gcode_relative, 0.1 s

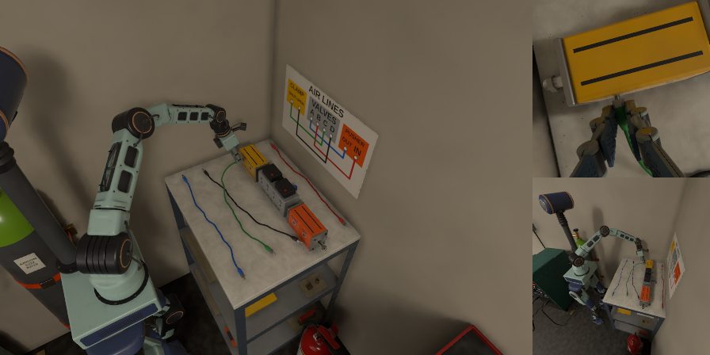R 599 391 927, 31 0 -95, 2 -100 1, 13. Base. Camera 132 -599 1947, 37 59 -72, 86 -51 2

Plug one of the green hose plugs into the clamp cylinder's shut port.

G91 G1 X2.8 Y0.0 Z0.1 A0.0 B0.0 C0.0 S0.5
